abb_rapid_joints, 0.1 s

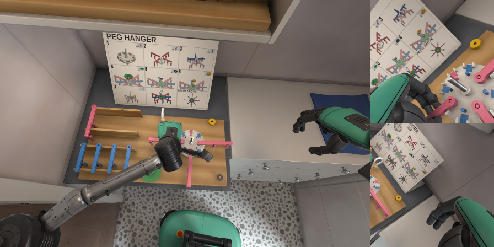R joints 158 35 -133 111 -60 47 -151, 452 -69 348, -1 -1 -100, 87 50 -2, 40, tips 15 19 124, 23 74 125, 7 74 125, -10 41 66, -22 39 60. L joints 59 72 -64 126 45 -76 58, 458 263 114, -2 10 -99, -100 -8 1, 6, tips 15 -35 124, 24 -56 125, 5 -55 125, -10 -43 56, -22 -41 51. Torso joints 321. Base. Camera 256 216 747, 40 2 -92, 18 -98 6
T_ROB_R: MoveAbsJ [157.9,35.5,-133.1,111.2,-59.7,46.7,-151.1], vmax, fine, tool0;
T_ROB_R: g_MoveTo 40.1;
T_ROB_R: Set_thumb [15.1,19.1,124.4];
T_ROB_R: Set_index [23.4,74.4,125.5];
T_ROB_R: Set_middle [6.7,74.0,125.3];
T_ROB_R: Set_ring [-10.1,40.6,66.3];
T_ROB_R: Set_little [-21.8,38.9,59.9];
T_ROB_L: MoveAbsJ [59.4,71.5,-63.6,125.8,44.7,-75.9,58.2], vmax, fine, tool0;
T_ROB_L: g_MoveTo 5.8;
T_ROB_L: Set_thumb [14.7,-34.7,123.7];
T_ROB_L: Set_index [23.6,-55.9,125.1];
T_ROB_L: Set_middle [5.4,-55.1,125.3];
T_ROB_L: Set_ring [-9.9,-42.7,55.8];
T_ROB_L: Set_little [-21.7,-41.4,51.0];
Set_torso [321.5];
Set_base [0.0,0.0,0.0];

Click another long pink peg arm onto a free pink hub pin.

T_ROB_R: MoveAbsJ [158.0,35.4,-133.1,111.2,-59.7,46.7,-151.1], vmax, fine, tool0;
T_ROB_R: g_MoveTo 39.8;
T_ROB_R: Set_thumb [15.2,19.0,124.4];
T_ROB_R: Set_index [23.6,73.8,125.6];
T_ROB_R: Set_middle [6.8,74.2,125.3];
T_ROB_R: Set_ring [-10.2,40.9,66.2];
T_ROB_R: Set_little [-21.5,38.9,60.0];
T_ROB_L: MoveAbsJ [59.4,71.7,-63.5,125.9,44.8,-75.9,58.2], vmax, fine, tool0;
T_ROB_L: g_MoveTo 0.0;
T_ROB_L: Set_thumb [17.7,-60.7,112.6];
T_ROB_L: Set_index [21.5,-44.2,120.2];
T_ROB_L: Set_middle [5.2,-41.9,118.1];
T_ROB_L: Set_ring [-10.1,-42.9,55.6];
T_ROB_L: Set_little [-21.0,-40.8,51.5];
